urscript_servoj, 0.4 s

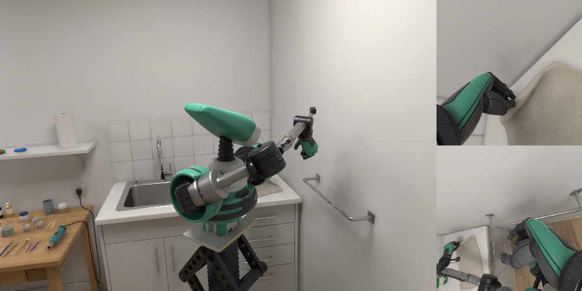R joints 121 -16 -78 75 -59 62 -83, 180 352 1311, -71 45 -54, 70 39 -60, 21, tips 15 22 124, 15 72 125, 6 44 74, -10 40 66, -22 39 60. L joints -37 25 121 67 60 -67 -71, -234 804 984, -12 38 -92, -63 -74 -23, 0, tips 15 -39 125, 21 -53 126, 2 -49 126, -13 -47 122, -28 -49 109. Torso joints 346. Camera 705 -942 1689, -59 77 -24, 80 60 -5
servoj([2.1086, -0.2866, -1.3680, 1.3166, -1.0262, 1.0794, -1.4519]) # right
rq_move(199) # right
set_thumb([0.015, 0.022, 0.124]) # right
set_index([0.015, 0.072, 0.125]) # right
set_middle([0.006, 0.044, 0.074]) # right
set_ring([-0.010, 0.040, 0.066]) # right
set_little([-0.022, 0.039, 0.060]) # right
servoj([-0.6402, 0.4372, 2.1046, 1.1622, 1.0483, -1.1632, -1.2328]) # left
rq_move(255) # left
set_thumb([0.015, -0.039, 0.125]) # left
set_index([0.021, -0.053, 0.126]) # left
set_middle([0.002, -0.049, 0.126]) # left
set_ring([-0.013, -0.047, 0.122]) # left
set_little([-0.028, -0.049, 0.109]) # left
set_torso([0.346])

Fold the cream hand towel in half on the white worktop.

rq_move(200) # right
set_ring([-0.010, 0.040, 0.065]) # right
set_little([-0.021, 0.039, 0.060]) # right
servoj([-0.6320, 0.2567, 2.2015, 1.3032, 1.1828, -1.2675, -1.3388]) # left
set_thumb([0.021, -0.081, 0.100]) # left
set_index([0.018, -0.028, 0.114]) # left
set_middle([0.006, -0.035, 0.118]) # left
